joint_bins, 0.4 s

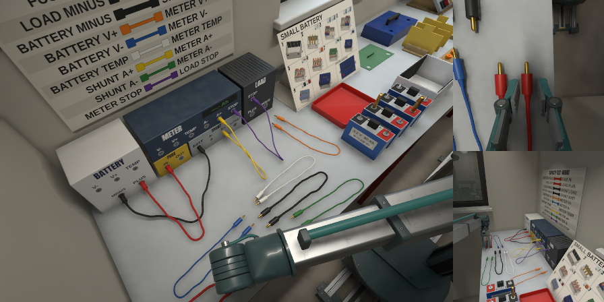R joints 25 84 156 156 -8 -104 156, 664 -318 19, -36 2 -93, 2 100 1, 24. Torso joints 680. Base. Camera 789 -234 700, -33 -51 -80, -79 61 -6

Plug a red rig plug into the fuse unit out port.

128 128 129 129 128 126 128 1 128 128 128 128
